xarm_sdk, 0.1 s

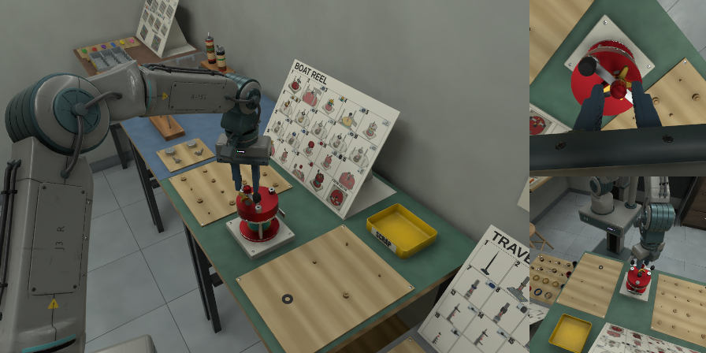R 433 441 161, -1 0 -100, -87 49 1, 30. Camera 266 -257 731, 23 76 -61, 94 -33 -5
arm.set_servo_cartesian([433.0, 441.4, 161.1, 179.7, -0.4, -119.3])
arm.set_gripper_position(228)

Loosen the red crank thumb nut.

arm.set_servo_cartesian([433.0, 441.6, 160.8, 179.7, -0.4, -119.2])
arm.set_gripper_position(0)
